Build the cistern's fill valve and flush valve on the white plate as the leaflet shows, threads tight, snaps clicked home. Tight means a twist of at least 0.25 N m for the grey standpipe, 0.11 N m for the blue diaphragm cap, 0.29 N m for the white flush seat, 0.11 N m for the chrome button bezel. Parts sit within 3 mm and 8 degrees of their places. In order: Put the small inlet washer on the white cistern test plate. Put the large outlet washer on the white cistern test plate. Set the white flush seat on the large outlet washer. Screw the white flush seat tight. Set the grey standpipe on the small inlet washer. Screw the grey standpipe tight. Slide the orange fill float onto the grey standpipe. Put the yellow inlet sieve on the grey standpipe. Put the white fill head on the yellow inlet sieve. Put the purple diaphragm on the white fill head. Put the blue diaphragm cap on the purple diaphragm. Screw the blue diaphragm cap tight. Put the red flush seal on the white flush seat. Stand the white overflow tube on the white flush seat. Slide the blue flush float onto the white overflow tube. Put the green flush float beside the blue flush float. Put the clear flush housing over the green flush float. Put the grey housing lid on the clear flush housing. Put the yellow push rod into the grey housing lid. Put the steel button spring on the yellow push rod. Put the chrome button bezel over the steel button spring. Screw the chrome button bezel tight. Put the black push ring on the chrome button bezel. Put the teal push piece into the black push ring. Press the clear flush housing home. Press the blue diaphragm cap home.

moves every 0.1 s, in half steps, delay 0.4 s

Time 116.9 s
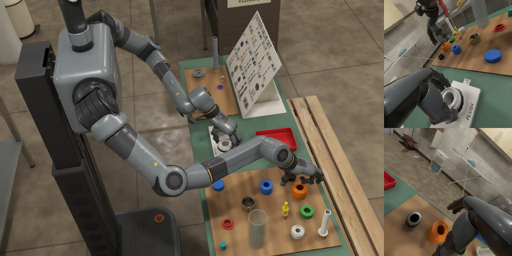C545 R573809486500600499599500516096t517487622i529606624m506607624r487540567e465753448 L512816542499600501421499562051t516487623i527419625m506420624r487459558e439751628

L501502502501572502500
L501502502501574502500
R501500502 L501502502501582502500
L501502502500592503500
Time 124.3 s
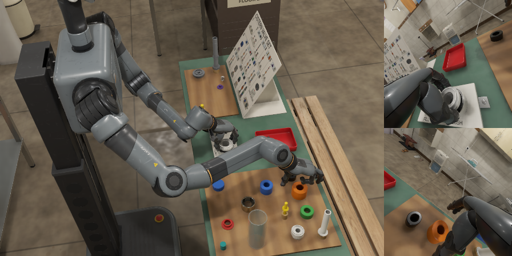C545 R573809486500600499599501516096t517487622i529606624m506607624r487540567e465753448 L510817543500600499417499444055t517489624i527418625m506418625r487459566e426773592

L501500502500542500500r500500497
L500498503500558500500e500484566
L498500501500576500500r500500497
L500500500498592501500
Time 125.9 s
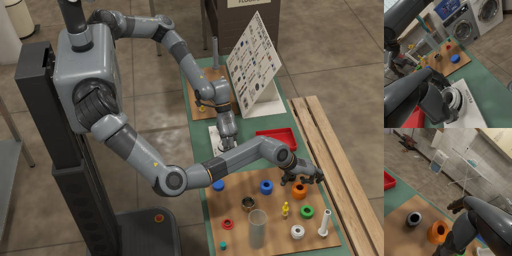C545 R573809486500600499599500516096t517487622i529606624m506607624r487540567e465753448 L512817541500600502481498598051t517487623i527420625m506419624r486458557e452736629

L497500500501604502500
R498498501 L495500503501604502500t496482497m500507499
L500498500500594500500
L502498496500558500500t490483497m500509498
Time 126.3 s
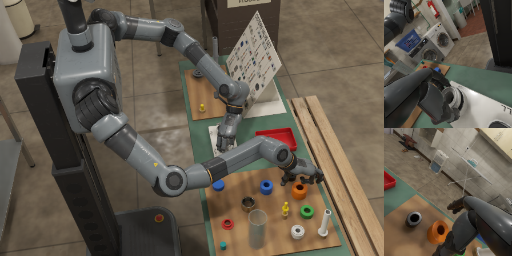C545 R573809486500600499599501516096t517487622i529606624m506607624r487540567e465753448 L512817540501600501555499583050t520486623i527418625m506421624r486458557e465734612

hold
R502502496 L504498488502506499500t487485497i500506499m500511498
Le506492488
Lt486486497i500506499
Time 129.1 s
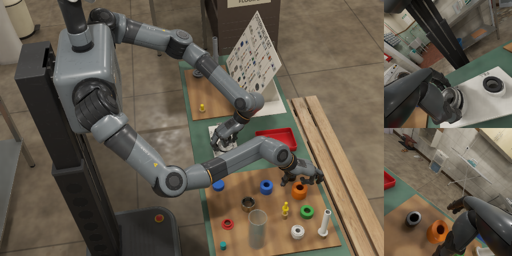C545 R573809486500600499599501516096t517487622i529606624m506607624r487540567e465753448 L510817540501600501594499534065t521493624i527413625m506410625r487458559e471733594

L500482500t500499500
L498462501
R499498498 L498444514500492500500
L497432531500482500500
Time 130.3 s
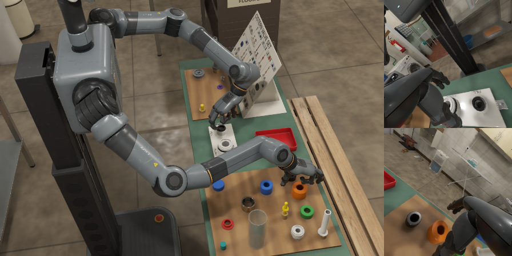C545 R573809486500600499599501516096t517487622i529606624m506607624r487540567e465753448 L510796560501600501582498557078t517501624i528406625m506406625r487460566e463722625

L496472606500472500500e450468550
L498472604498470501500e454470542
L496472603500470503500
L498472604501472502500
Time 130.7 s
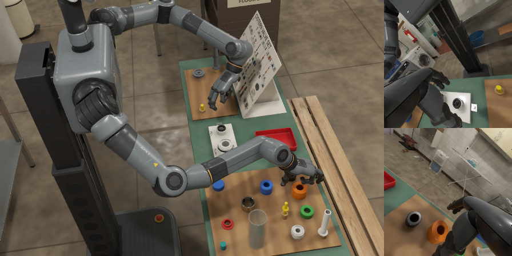C545 R573809486500600499599501516096t517487622i529606624m506607624r487540567e465753448 L509790582501600501568498573078t517501624i528406625m506406625r487460566e452716639

L496472603500472500500
L495472604500472500500
L494470607500470500500
L494472607501470502500e473474514
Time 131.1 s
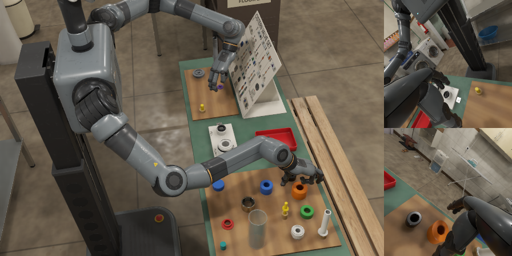C545 R573809486500600499599501516096t517487622i529606624m506607624r487540567e465753448 L509784605500600501550499586078t517501624i528406625m506406625r487460566e442710648

L496472606501472502500
L500470605500472500500
L498470604500470500500
L494472607500470500500
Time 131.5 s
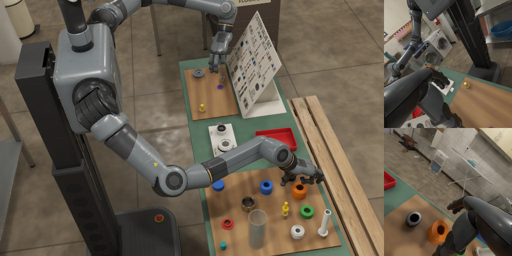C545 R573809486500600499599500516096t517487622i529606624m506607624r487540567e465753448 L508778628500600501530499595078t517501624i528406625m506406625r487460566e434705652

L495476604502472499500
L496484598503474500500
L498500577501478502500
L501516550500484500500e522510489
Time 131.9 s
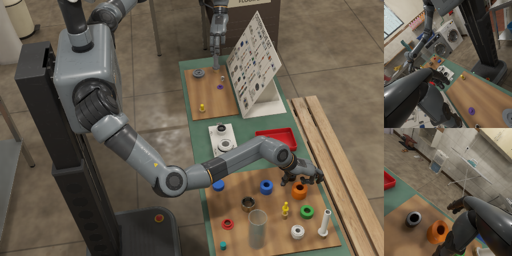C545 R573809486500600499599501516096t517487622i529606624m506607624r487540567e465753448 L508772648500600500512500599078t517501624i528406625m506406625r487460566e432704653

L500516524502490499500e512502496
L500506507
hold
hold
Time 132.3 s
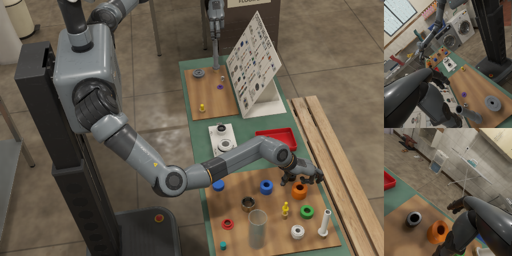C545 R573809486500600499599500516096t517487622i529606624m506607624r487540567e465753448 L507770670499600500491500600078t517501624i528406625m506406625r487460566e435705651

hold
hold
hold
hold
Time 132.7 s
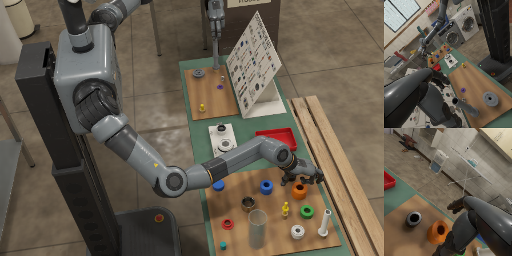C545 R573809486500600499599500516096t517487622i529606624m506607624r487540567e465754448 L508771672500600501488499599078t517501624i528406625m506406625r487460566e435705651

hold
hold
hold
hold
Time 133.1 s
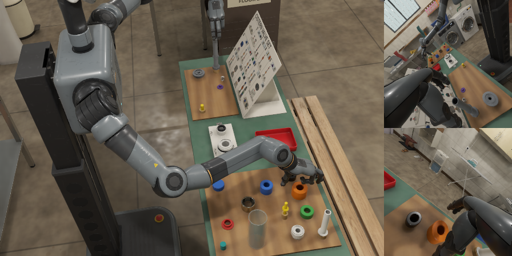C545 R573809486500600499599501516096t517487622i529606624m506607624r487540567e465754448 L508771672500600501488499599078t517501624i528406625m506406625r487460566e435705651

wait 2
L499510498t500497500i500504500m500503500
L500522497500502503500t500491500i499509500m500509500
L500528497t500488500i499512500m500512500
L502526499500500500500t500489500i499512500m500512500
L500526500t500489500i499510500m500510500
L498524501t500492500i500504500m500504499r500500499
L497522500t500501500m500502500r500500501
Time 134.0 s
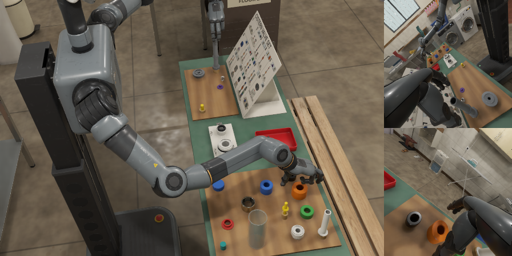C545 R573809486500600499599500516096t517487622i529606624m506607624r487540567e465754448 L508775672499600501489499599063t517493624i527414625m506413625r487460566e437707650

L499520498t500499500i500502500m500502500
L500516500t500490498i499507499m500507499r500500499
L500510500t500499500i500502500m500502500r500500499
L500504500t500494499i500503499m500503499
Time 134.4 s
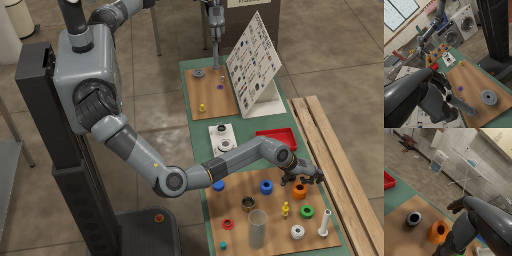C545 R573809486500600499599500516096t517487622i529606624m506607624r487540567e465754448 L508780672499600501489499599045t517483624i526422625m506422624r487460566e438709650

Lt500504501i500497501m500497501r500500501
Li500498500
hold
hold
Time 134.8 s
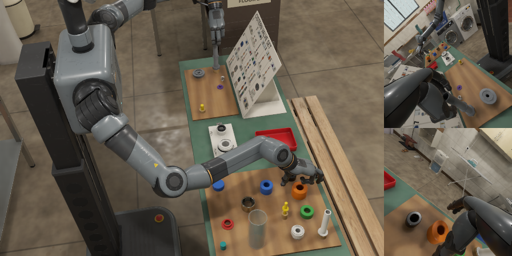C545 R573809486500600499599501516096t517487622i529606624m506607624r487540567e465754448 L508783672499600501489499599038t517480623i526426624m506426624r487460566e439711649

L500500500
hold
hold
hold
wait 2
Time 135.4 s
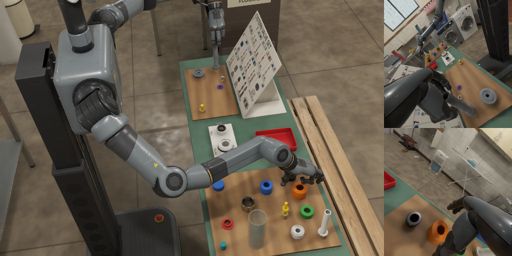C545 R573809486500600499599501516096t517487622i529606624m506607624r487540567e465754448 L508783672499600501489499599042t517483624i526424624m506424625r487460567e439711649

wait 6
Lt500494500i500504501m500506500
hold
Lt500494500i500505500m500506500
Lt500495500i499507500m500506500
Lt500495500i499507500m500506500
Lt500495500i499506500m500506500
Lt500495500i499507500m500506500
Lt500495500i499507500m500506500
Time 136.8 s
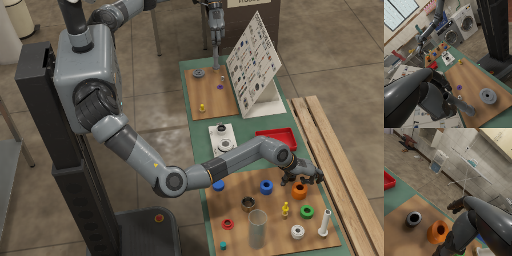C545 R573809486500600499599501516096t517487622i529606624m506607624r487540567e465754448 L508783672499600501489499599029t517476624i526429625m506431625r487460567e439711649

Lt500495500i499507500m500506500
Lt500498499i500503499m500501499
Lt501483494i499509496m500507496r500500498
Lt504468487i499515494m500513493r500500497
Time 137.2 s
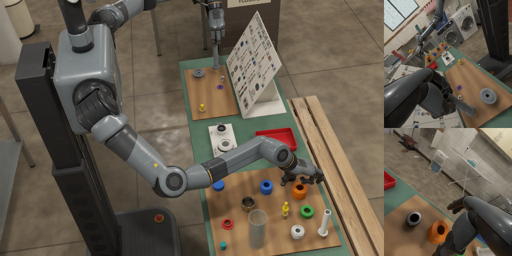C545 R573809486500600499599501516096t517487622i529606624m506607624r487540567e465754448 L508783672499600501489499599018t517471624i525437625m506437625r487460567e439711649

Lt506459480i498521491m500519490
Lt506461481r500500497
Li498521491r500500497
Lt507462481
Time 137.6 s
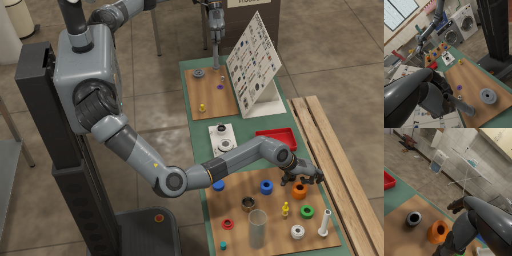C545 R573809486500600499599501516096t517487622i529606624m506607624r487540567e465754448 L508783672499600501489499599013t516470623i525440625m506440624r487460566e439711649

Lm500520490r500500497
hold
hold
Lt509462481r500499497
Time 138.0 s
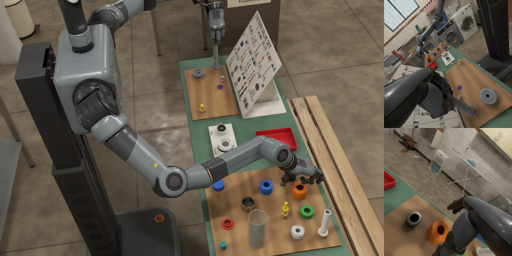C545 R573809486500600499599501516096t517487622i529606624m506607624r487540567e465754448 L508783672499600501489499599011t514468623i525440625m506439624r487459562e439711649

hold
hold
L498498501
Lr500499499
hold
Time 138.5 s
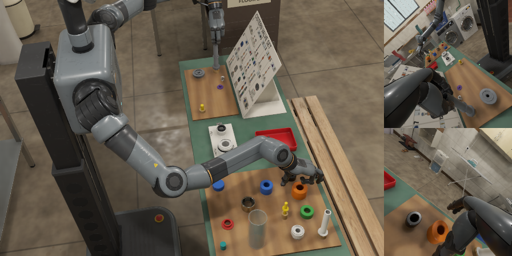C545 R573809486500600499599501516096t517487622i529606624m506607624r487540567e465754448 L508783672499600500489499599011t515468623i525440625m506439625r487459558e439711649

L500500500
hold
hold
hold
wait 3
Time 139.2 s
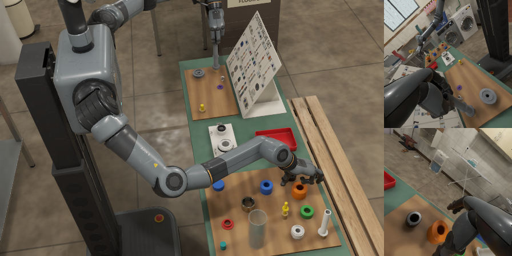C545 R573809486500600499599501516096t517487622i529606624m506607624r487540567e465754448 L507783672499600500489499599011t516468623i525440625m506440625r486458556e439711649

hold
hold
Lt509462481
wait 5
L499482498
L499464498
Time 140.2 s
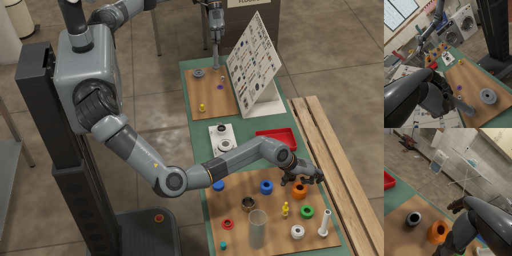C545 R573809486500600499599501516096t517487622i529606624m506607624r487540567e465754448 L507783672499600501489499599011t517468623i525440625m506440624r486458556e439711649

L499454498
L499454496500498500500
L501458477500486500500
L501466453500470500500e436456523
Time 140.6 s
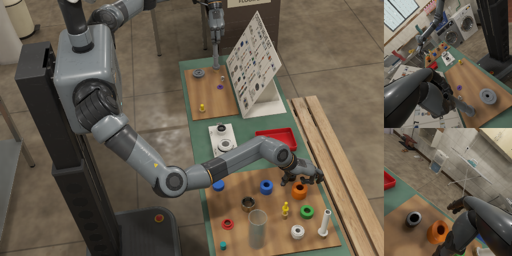C545 R573809486500600499599501516096t517487622i529606624m506607624r487540567e465754448 L508781672499600501489499599011t517468623i525440625m506440624r486458556e437709650

L499480425500454500500
L499490401500444500500
L498500389500440500500
L500504388499440498500
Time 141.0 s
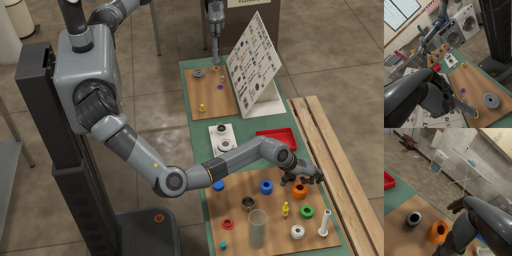C545 R573809486500600499599501516096t517487622i529606624m506607624r487540567e465754448 L508773670499600501484499599011t518468623i525440625m506441625r486458556e433705652

L500506392499442498500
L502502398499444498500
L502500406499448498500
L501500414499456498500
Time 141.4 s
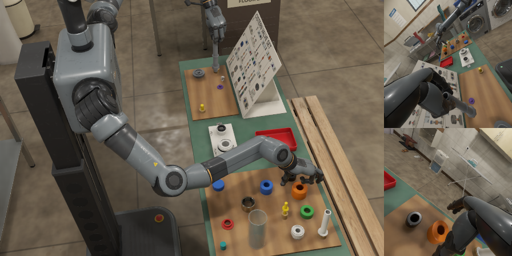C545 R573809486500600499599501516096t517487622i529606624m506607624r487540567e465753448 L508770649498600502444497583011t518468623i525440625m506441625r486458556e412692657

L500502420499460498500
L503502420499458498500
L503500417499456498500
L502498416499456498500
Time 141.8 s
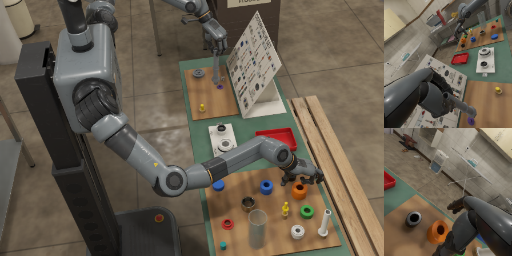C545 R573809486500600499599501516096t517487622i529606624m506607624r487540567e465753448 L508771631497600501418497558011t518468623i525440625m506441625r486458556e407688656

L502498406499450498500
L502498396500442497500t505462481
L505498389500438497500
L507500388500438497500
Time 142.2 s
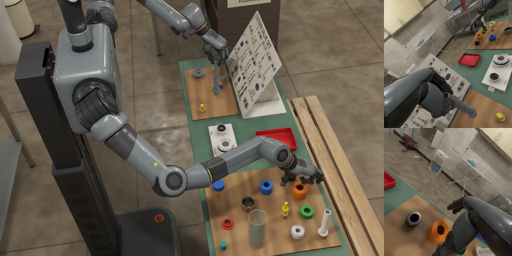C545 R573809486500600499599501516096t517487622i529606624m506607624r487540567e465753448 L507771612497600500404497526011t518468623i525440625m506441624r486458556e409693657

L505500392502442499500
L503502403501446502500e619580426
L500502424501458502500e595544431
L498502445503470500500e569524445
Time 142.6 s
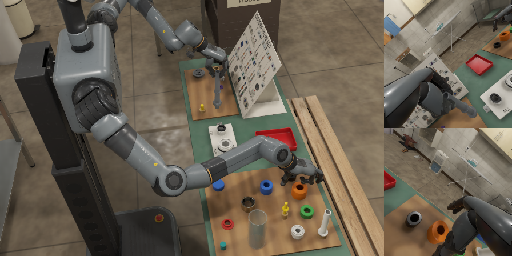C545 R573809486500600499599500516096t517487622i529606624m506607624r487540567e465753448 L507771590499600499401499484011t518468623i525440625m506441625r486458556e428713653

L498500472501484502500
R498498504
L498500501500500500500
hold
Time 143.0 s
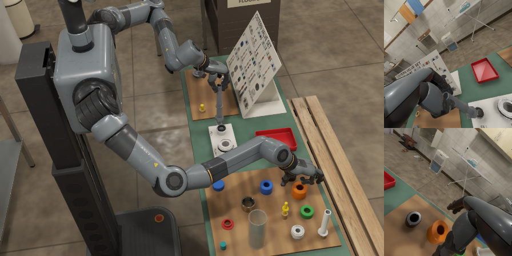C545 R573809485500600499599501516096t517487622i529606624m506607624r487540567e465753448 L507771571499600499413499451011t518468623i525440625m506441625r486458556e448724639

hold
hold
R500500497
L502500499t504463481
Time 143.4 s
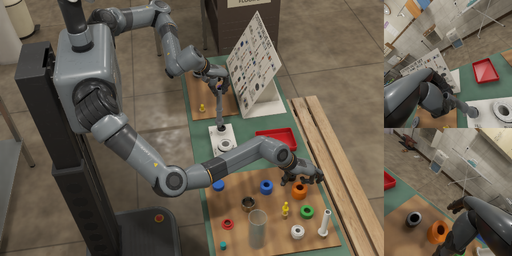C545 R573809486500600499599500516096t517487622i529606624m506607624r487540567e465753448 L507771569499600499415499447011t518468623i525440625m506441625r486458556e450725638

L503500500
hold
L500500500
hold
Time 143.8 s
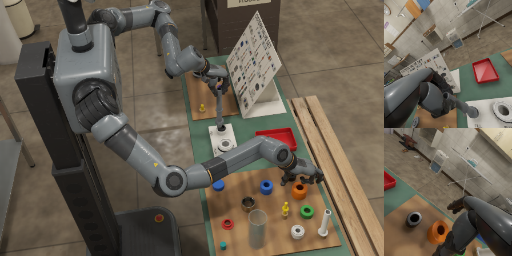C545 R573809486500600499599501516096t517487622i529606624m506607624r487540567e465753448 L507771569499600499415499447011t518468623i525440625m506441625r486458556e450725638

hold
hold
hold
hold
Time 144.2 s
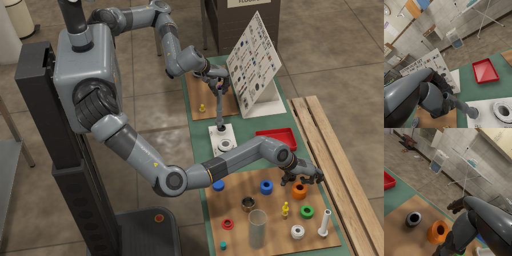C545 R573809486500600499599501516096t517487622i529606624m506607624r487540567e465753448 L507771569499600499415499447011t516467623i525440625m506440625r486458556e450725638

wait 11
Lt507463482m500520488
hold
hold
L500506500505500497500
L499512498509500491500
L499516498507500493500
L499518498
L499520498502500499500
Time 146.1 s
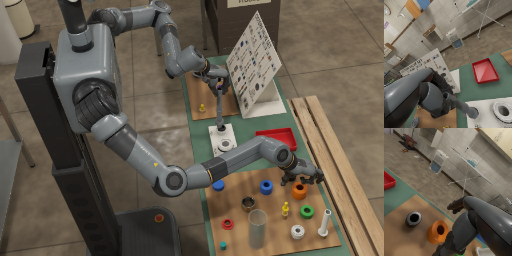C545 R573809486500600499599501516096t517487622i529606624m506607624r487540567e465753448 L507771569499600500415499447011t517468623i525440625m506440625r486458556e450725638

L500516500
L500508500
L500502500
hold
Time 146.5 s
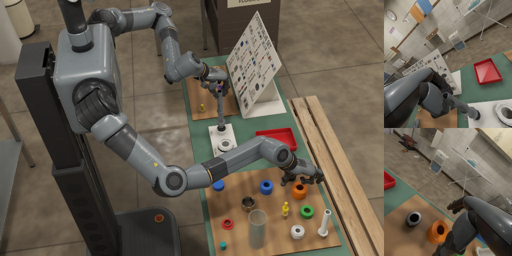C545 R573809486500600499599501516096t517487622i529606624m506607624r487540567e465753448 L507775569503600504415505447011t517468623i525440625m506440625r486458556e451727637

L500500500
hold
hold
hold
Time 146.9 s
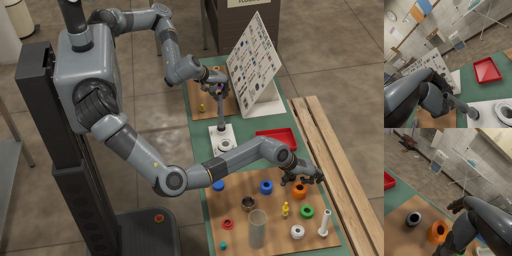C545 R573809486500600499599501516096t517487622i529606624m506607624r487540567e465753448 L507777569504600504415505447011t517468623i525440625m506440625r486458556e450728636

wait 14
L499504498
L499510498
L500512500
L498512501
Lt505463482
hold
hold
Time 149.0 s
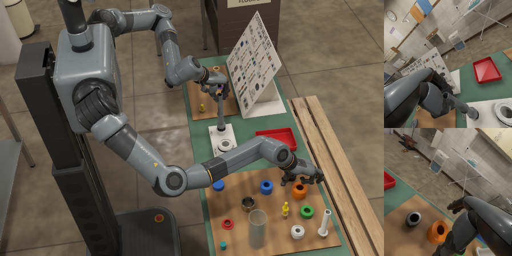C545 R573809486500600499599501516096t517487622i529606624m506607624r487540567e465753448 L507778569504600504415505447011t517468623i525440625m506440625r486458556e450728636

hold
L499504498
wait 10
Le491524494
Le474560487
Le461584476
Le455590468
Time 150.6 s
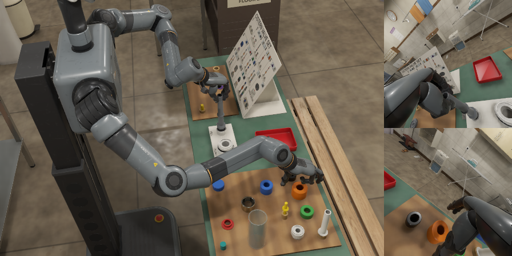C545 R573809486500600499599500516096t517487622i529606624m506607624r487540567e465753448 L507779569504600504416506447011t517467623i525440625m506440624r486458556e450729636

Le453590457
Le451586451
Le451580444
Le451574437
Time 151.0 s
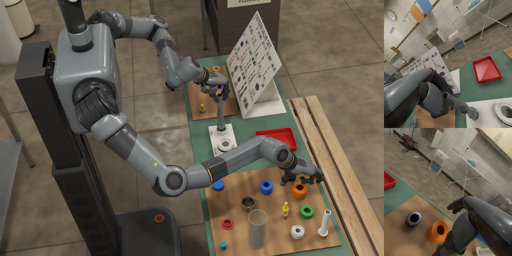C545 R573809486500600499599501516096t517487622i529606624m506607624r487540567e465753448 L507779569504600504416505447011t517467623i525440625m506440624r486458556e443744632

Le451568430
Le449560424
Le450552418
Le454544417
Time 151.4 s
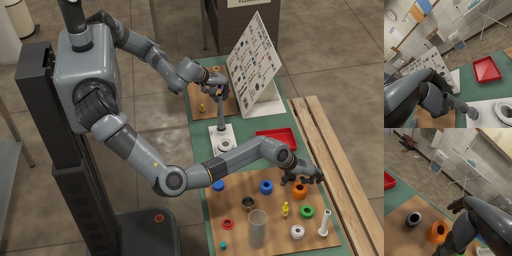C545 R573809486500600499599501516096t517487622i529606624m506607624r487540567e465753448 L507779569504600504416505447011t517467623i525440625m506440624r486458556e433761621

Le470526443
hold
hold
hold
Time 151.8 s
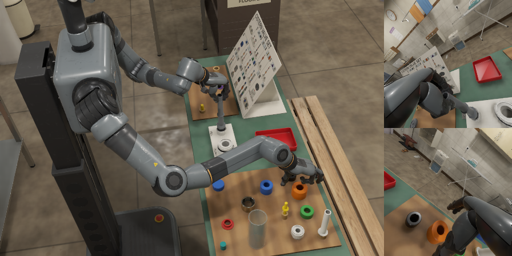C545 R573809486500600499599501516096t517487622i529606624m506607624r487540567e465753448 L507779569504600504416505447011t517467623i525440625m506440624r486458556e423772604

hold
hold
hold
L499502498498502501500
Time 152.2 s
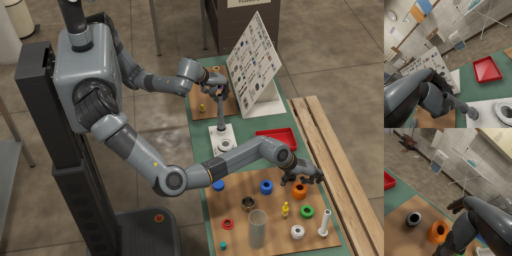C545 R573809486500600499599500516096t517487622i529606624m506607624r487540567e465753448 L507779569504600504416506447011t517467623i525440625m506440624r486458556e421773601

L499502498500516500500
L499500498500534500500
L497500500498564501500
L498502501498588501500
L497502502500598500500
L496502501500602500500e478456591
L498502501500602500500
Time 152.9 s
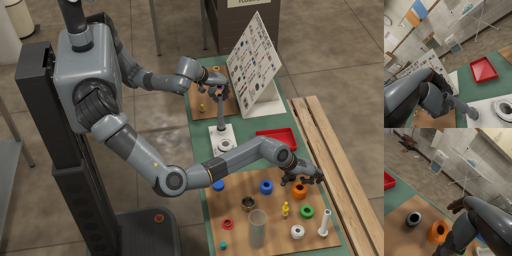C545 R573809486500600499599501516096t517487622i529606624m506607624r487540567e465753448 L508779569504600504407505463011t517467623i525440625m506440624r486458556e418772608

L498502501498600501500
L498502501498602501500
L500502503498602501500e547444545
L500502503498600501500
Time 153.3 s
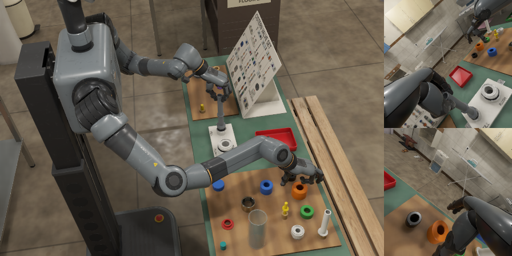C545 R573809486500600499599501516096t517487622i529606624m506607624r487540567e465753448 L508779568505600501406505534011t517467623i525440625m506440624r486458556e414763627

L501502502498600501500
R498500501 L500502503498602501500e583470486
L501502502498602501500
L501502502500602500500
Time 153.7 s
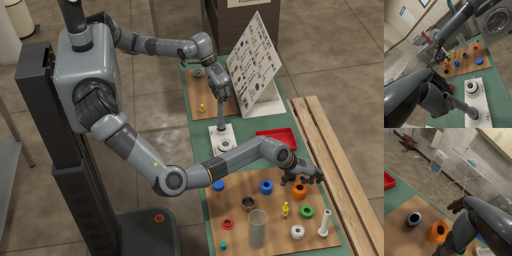C545 R573809486500600499599500516096t517487622i529606624m506607624r487540567e465753448 L508779568504600497447505584011t517468623i525440625m506440624r486458556e420754636

R500500500 L501500502500594500500
L500500500501558502500
L498500501501522502500
R498498501
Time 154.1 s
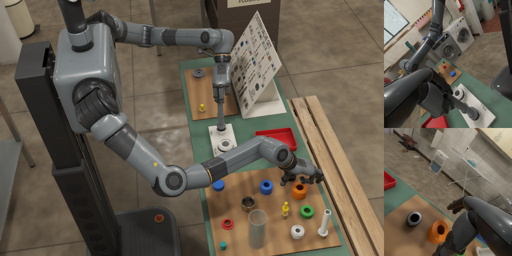C545 R573809486500600499599500516096t517487622i529606624m506607624r487540567e465753448 L508779567501600494527506596011t517467623i525440625m506440624r486458556e441745632

hold
hold
hold
hold
